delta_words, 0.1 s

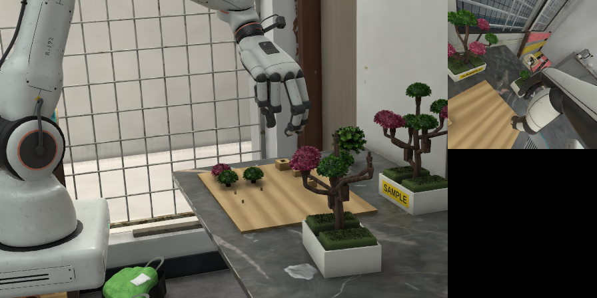R 109 328 1355, 0 100 2, 52 2 -85, 60, tips 22 26 177, 34 107 178, 9 107 178, -14 57 94, -30 55 85. Base. Camera 544, -1 27 96, 100 6 0

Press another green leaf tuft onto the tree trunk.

R left 13 down 23 away 46 ccw 3 open 1t500499500m500501500l500500500 B500500500
